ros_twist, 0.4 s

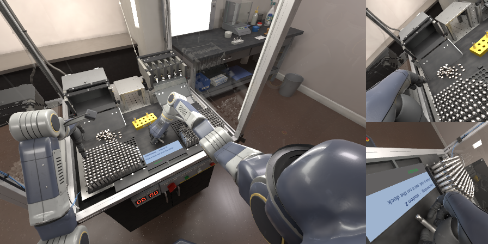R 599 -172 -3, 19 8 -98, -34 94 1, 10, tips 17 29 107, 18 65 108, 7 43 74, -10 40 66, -22 39 60. L 582 114 190, 0 0 -100, -100 0 0, 96, tips 15 12 123, 21 -106 124, 4 -106 125, -13 -107 122, -28 -104 102. Camera 105 -39 658, 60 -33 -73, -48 -88 0

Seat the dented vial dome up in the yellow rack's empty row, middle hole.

right_twist: {linear: {x: 0.000, y: -0.001, z: 0.004}, angular: {x: 0.00, y: 0.00, z: 0.00}}
right_gripper: {position: 0.002}
right_thumb: {thumb_x: 0.000, thumb_y: 0.010, thumb_z: 0.000}
right_index: {index_x: 0.002, index_y: -0.022, index_z: -0.002}
right_middle: {middle_x: 0.000, middle_y: 0.000, middle_z: 0.000}
right_ring: {ring_x: 0.000, ring_y: 0.000, ring_z: 0.000}
right_little: {little_x: 0.000, little_y: 0.000, little_z: 0.000}
left_twist: {linear: {x: 0.000, y: 0.000, z: 0.000}, angular: {x: 0.00, y: 0.00, z: 0.00}}
left_gripper: {position: 0.096}
left_thumb: {thumb_x: 0.000, thumb_y: 0.000, thumb_z: 0.000}
left_index: {index_x: 0.000, index_y: 0.000, index_z: 0.000}
left_middle: {middle_x: 0.000, middle_y: 0.000, middle_z: 0.000}
left_ring: {ring_x: 0.000, ring_y: 0.000, ring_z: 0.000}
left_little: {little_x: 0.000, little_y: 0.000, little_z: 0.000}
